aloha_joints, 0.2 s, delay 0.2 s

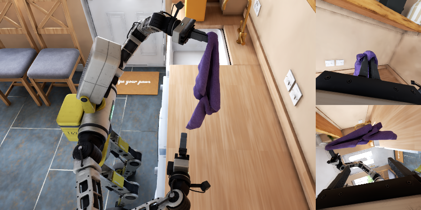R joints 104 75 -83 93 -14 70 -155, 428 -229 1257, 10 98 -18, -2 -17 -98, 110. L joints 133 38 -79 89 75 -56 43, 519 92 1496, 90 -43 -8, -43 -90 0, 5. Torso joints 417. Base. Camera 387 -644 1998, -6 64 -77, 100 4 -4
[2.317, 0.655, -1.371, 1.555, 1.311, -0.971, 0.748, 0.04, 1.811, 1.305, -1.457, 1.623, -0.246, 1.224, -2.703, 1.00, 0.417, 0.000, 0.000, 0.000]

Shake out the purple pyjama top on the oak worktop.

[2.342, 0.610, -1.366, 1.480, 1.350, -0.985, 0.706, 0.03, 1.811, 1.307, -1.457, 1.624, -0.246, 1.225, -2.703, 1.00, 0.417, 0.000, 0.000, 0.000]
